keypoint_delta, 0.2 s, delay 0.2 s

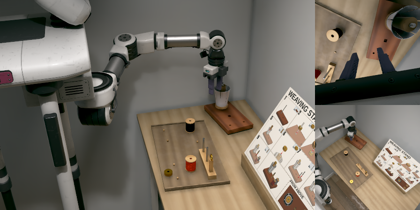R 213 837 1530, 0 100 1, 70 -1 72, 43. Base. Camera 1857, -2 51 86, 100 4 0

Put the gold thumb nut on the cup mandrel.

R459510413514499489485500510
